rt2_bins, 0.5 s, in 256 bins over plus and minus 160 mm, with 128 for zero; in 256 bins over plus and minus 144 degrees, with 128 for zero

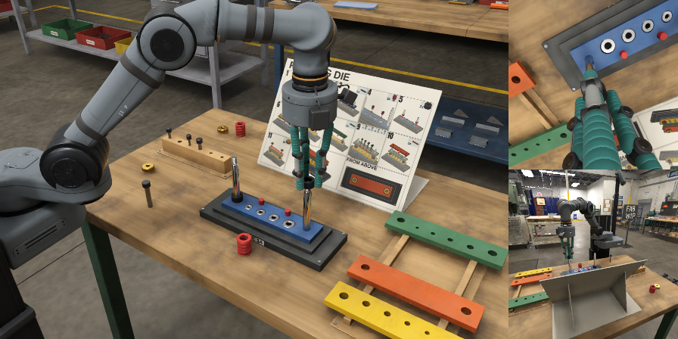R 393 -482 170, 0 -1 -100, -25 97 -1, 27. Base. Camera -305 -853 686, 69 50 -53, 57 -82 -3

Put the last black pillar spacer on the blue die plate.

0 128 127 75 128 128 128 218 128 128 128
